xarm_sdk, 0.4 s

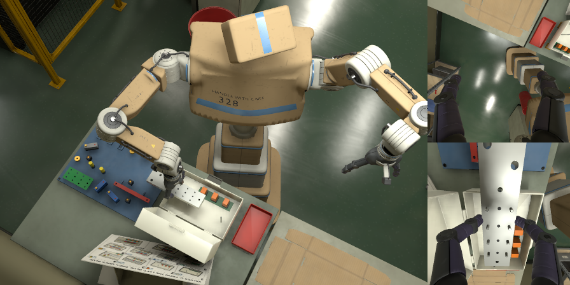R 344 -246 149, 0 0 -100, -91 42 0, 49, tips 0 -33 146, 0 33 146. L 379 374 517, 0 0 -100, 0 -100 0, 126, tips 0 75 146, 0 -74 147. Base. Camera 882 -37 1718, -43 -5 -90, -8 100 -1
right.set_servo_cartesian([343.8, -246.2, 149.1, 179.9, -0.1, -114.5])
right.set_gripper_position(331)
right.move_thumb(0.0, -33.0, 145.5)
right.move_index(0.0, 32.7, 146.2)
left.set_servo_cartesian([378.8, 373.7, 517.0, 180.0, 0.1, 0.0])
left.set_gripper_position(850)
left.move_thumb(0.0, 74.5, 146.0)
left.move_index(0.0, -74.1, 146.5)
base.move(0.0, 0.0, 0.0)

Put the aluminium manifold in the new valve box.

right.set_servo_cartesian([389.0, -164.3, 144.3, 180.0, 0.4, -114.1])
right.set_gripper_position(229)
right.move_thumb(0.0, -4.1, 135.5)
right.move_index(0.0, -8.5, 129.0)
left.set_servo_cartesian([378.6, 375.2, 516.6, 179.9, 0.0, 0.0])
